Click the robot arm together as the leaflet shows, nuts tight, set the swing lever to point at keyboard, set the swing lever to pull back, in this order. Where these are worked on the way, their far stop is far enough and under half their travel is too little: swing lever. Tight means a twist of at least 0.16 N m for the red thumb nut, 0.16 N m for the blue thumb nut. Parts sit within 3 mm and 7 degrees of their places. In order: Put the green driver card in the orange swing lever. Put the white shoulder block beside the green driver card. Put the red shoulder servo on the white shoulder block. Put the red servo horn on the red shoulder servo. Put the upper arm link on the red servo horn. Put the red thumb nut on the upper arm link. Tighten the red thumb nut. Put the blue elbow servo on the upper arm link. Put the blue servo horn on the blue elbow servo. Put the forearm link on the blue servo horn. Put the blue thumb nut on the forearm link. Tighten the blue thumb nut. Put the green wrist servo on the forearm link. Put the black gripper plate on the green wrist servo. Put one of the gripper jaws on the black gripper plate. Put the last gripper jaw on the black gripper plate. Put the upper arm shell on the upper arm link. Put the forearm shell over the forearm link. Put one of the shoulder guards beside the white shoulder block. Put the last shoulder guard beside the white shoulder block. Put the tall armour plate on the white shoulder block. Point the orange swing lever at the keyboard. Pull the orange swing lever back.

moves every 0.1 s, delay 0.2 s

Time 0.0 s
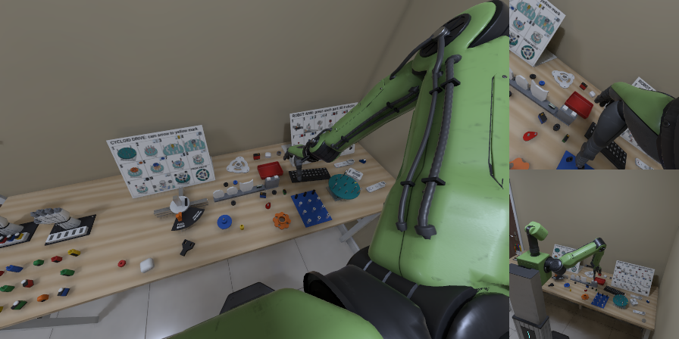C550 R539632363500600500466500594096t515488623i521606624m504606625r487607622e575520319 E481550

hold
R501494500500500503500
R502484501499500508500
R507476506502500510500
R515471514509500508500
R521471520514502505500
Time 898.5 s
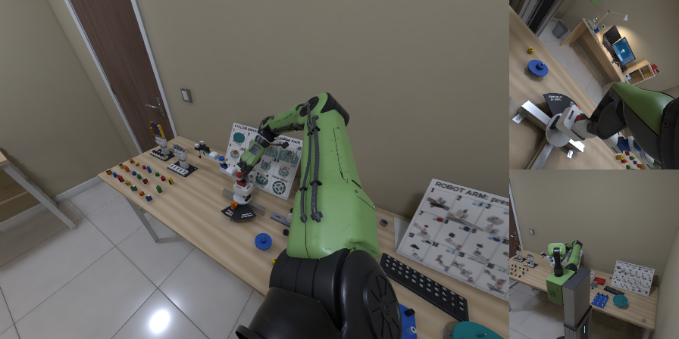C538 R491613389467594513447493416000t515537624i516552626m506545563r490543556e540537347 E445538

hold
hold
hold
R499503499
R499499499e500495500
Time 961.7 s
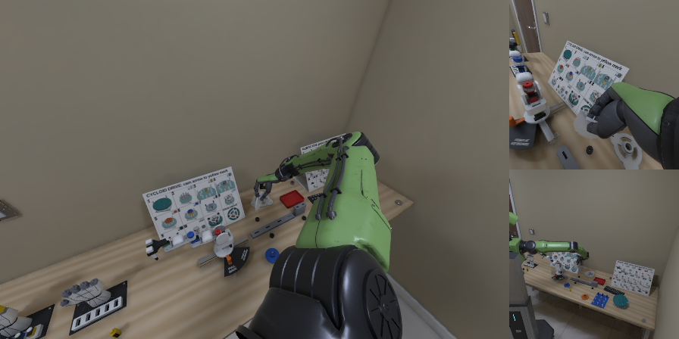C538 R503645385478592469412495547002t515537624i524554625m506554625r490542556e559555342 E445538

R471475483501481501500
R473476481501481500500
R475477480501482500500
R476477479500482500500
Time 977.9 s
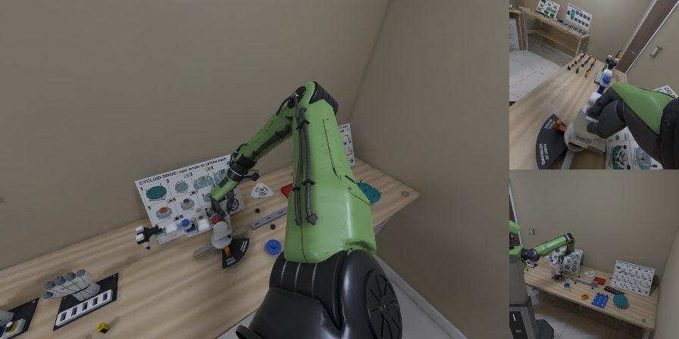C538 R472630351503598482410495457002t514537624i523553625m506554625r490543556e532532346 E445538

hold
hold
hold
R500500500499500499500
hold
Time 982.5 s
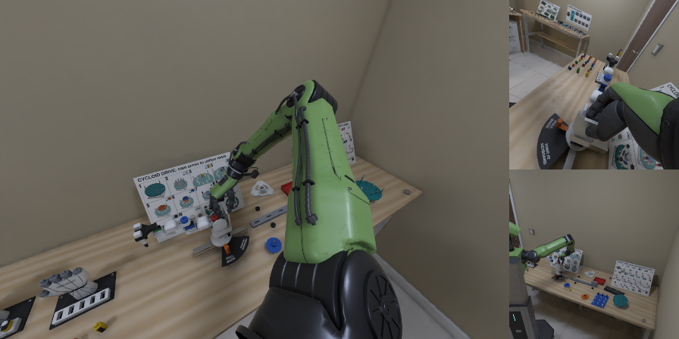C538 R472626351506597477410495457017t515531625i523562626m506563626r490540566e531531346 E445538

R491477467490498490500
R491493454493498490500
R493511451499499492500
R496523455504499496500
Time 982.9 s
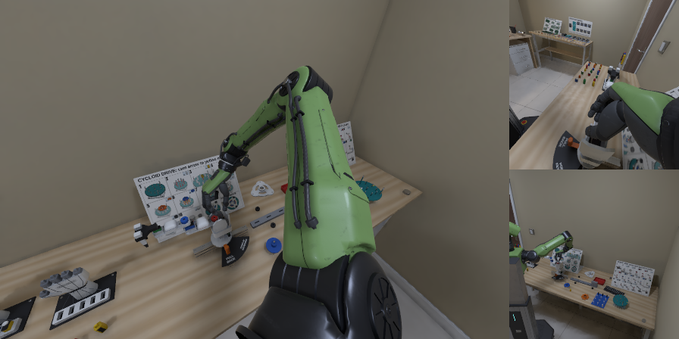C538 R470617338519591464411501455017t515531625i523562626m506563626r490540566e525523344 E445538

R499531464508499500500
R502534473512500503500
R504533478514500504500
R507530478514499504500
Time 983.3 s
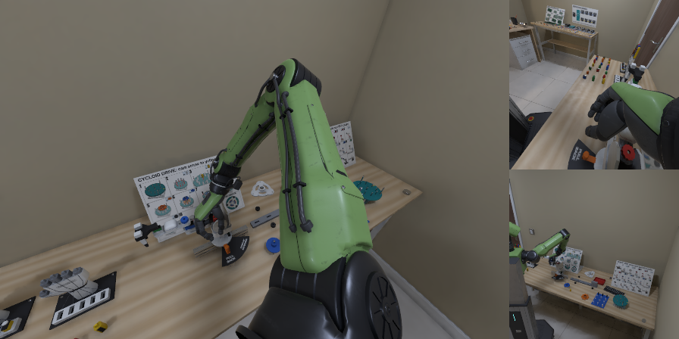C538 R469628323522594474411508455017t515531625i523562626m506563626r490540566e519522344 E445538

R509526478514498503500
R511521479515498503500
R513516480515497502500
R516512481515497502500
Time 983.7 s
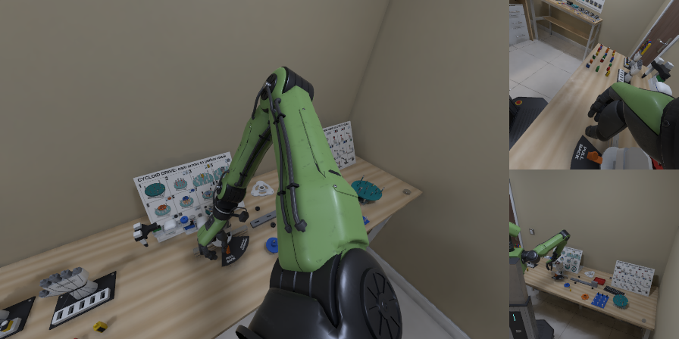C538 R473639315518598495412514455017t515531625i523562626m506563626r490540566e516526345 E445538

R517508482515497501500
R517504484514497501500
R511501490509498500500
R504500497
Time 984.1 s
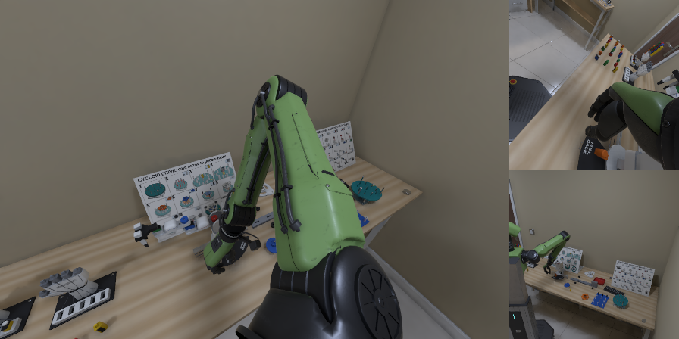C538 R479643308515597516413521455017t515531625i523562626m506563626r490540566e514529346 E445538

hold
hold
E508509
E529531
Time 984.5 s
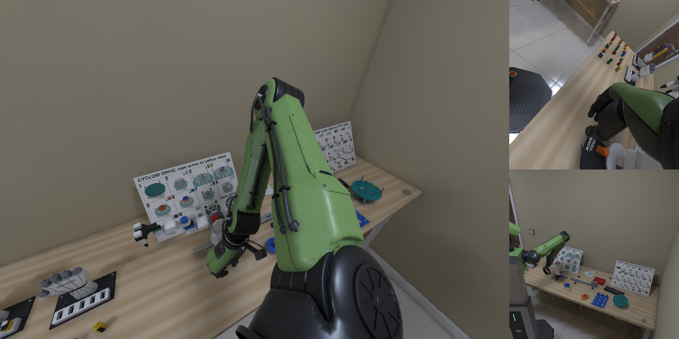C538 R481643308515597519414523455017t515531625i523562626m506563626r490540566e514530346 E445538

E554560
E572580
E571579
E551556
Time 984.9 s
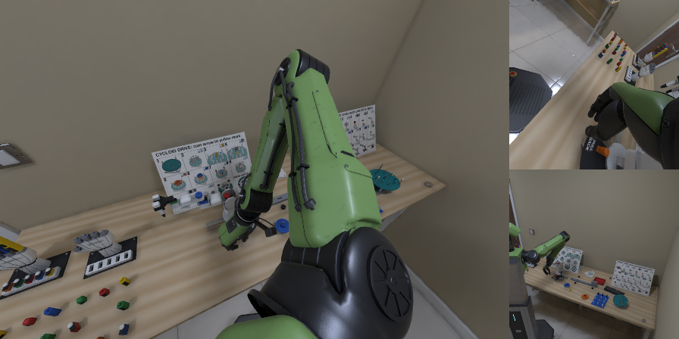C549 R494639312519597516407523470017t515531625i523562626m506563626r490540566e534526344 E455549

hold
hold
hold
hold
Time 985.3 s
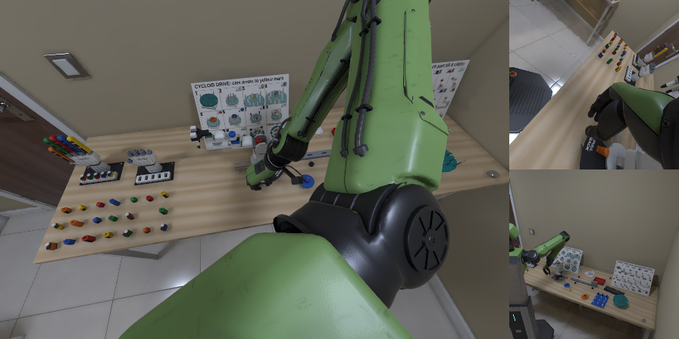C560 R509635315521597513403523487017t515531625i523562626m506563626r490540566e553522340 E465560

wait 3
R500497500e501497500
R500494500e501494500
R500493500e501493500
hold
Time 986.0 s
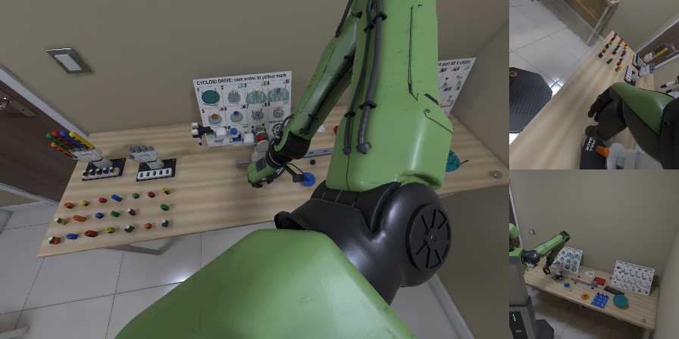C560 R509635315521597513403523487017t515531625i523562626m506563626r490540566e553521339 E465560

hold
R500500500
hold
hold
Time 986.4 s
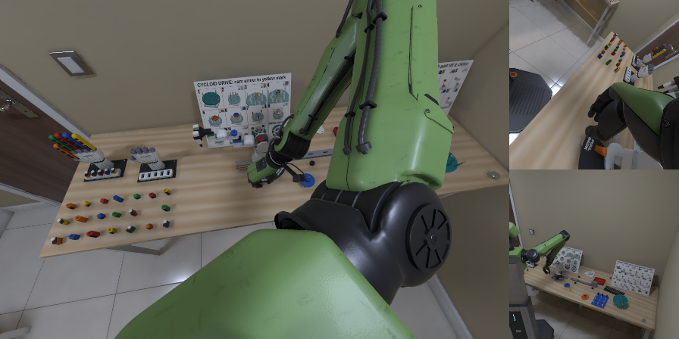C560 R509635315521597513403523487017t515531625i523562626m506563626r490540566e554522339 E465560

R500500512504501506500t500496500i500505500m500505500
R500501524507502512500t500491500i500509500m500509500
R503503530509503516500
R506504530510503516500
R505505528512503515500
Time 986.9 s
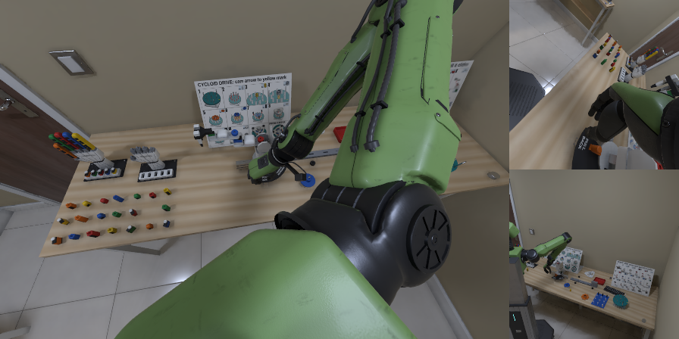C560 R509636322511598519401513490029t515525625i523569626m506569626r490540566e574530334 E465560

R505507525512504514500
R505510521513505513500
R507512518513505512500
R506515511511504512500
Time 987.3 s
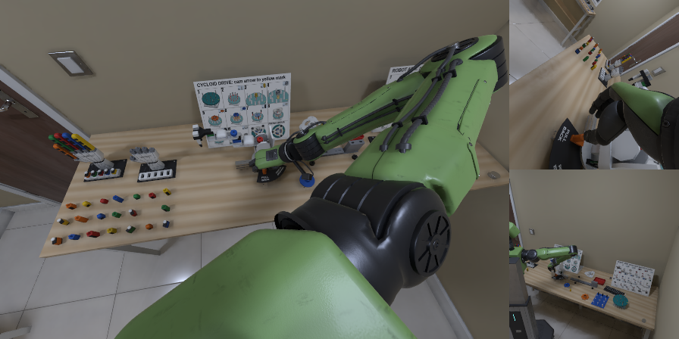C560 R510638334491594534400492496035t515522625i523571626m506572626r490540566e598553315 E465560

R504517505509502512500
R501511501506500508500
R500504500502500503500
hold
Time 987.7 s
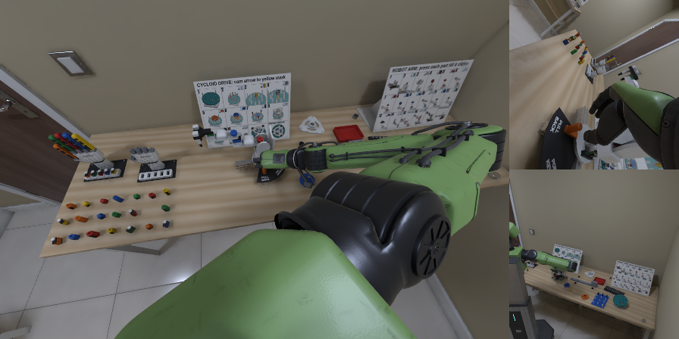C560 R512644338478585548403476498035t515522625i523571626m506572626r490540566e606574296 E465560

hold
R500505499504501502500
R501511498508503505500
R501514498509504505500
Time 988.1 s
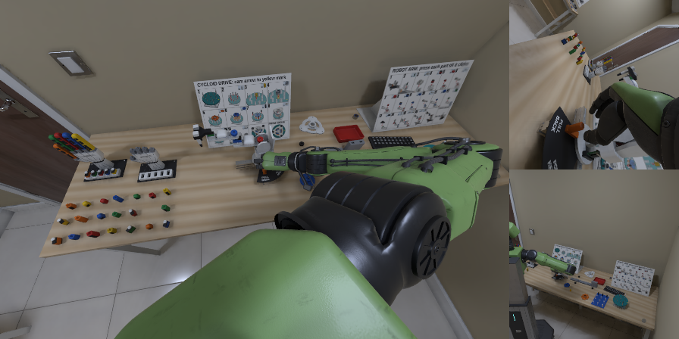C560 R512645338477584549403475498035t515522625i523571626m506572626r490540566e607576293 E465560

R500513498510503504500
R499514499510503502500
R499513499510503500500
R500508499507502500500
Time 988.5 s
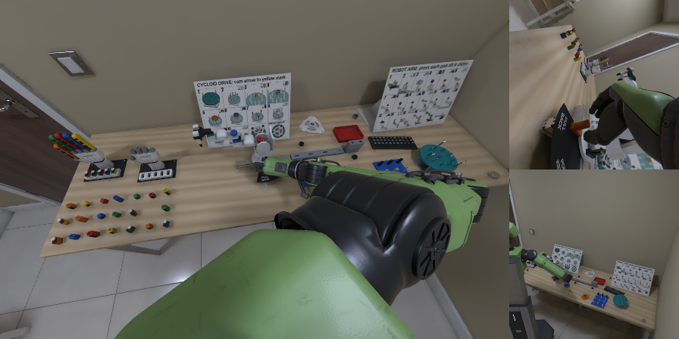C560 R512650338474575561405469498035t515522625i523571626m506572626r490540566e604592276 E465560

R500503499
hold
hold
Rt500507500i500495500m500495500
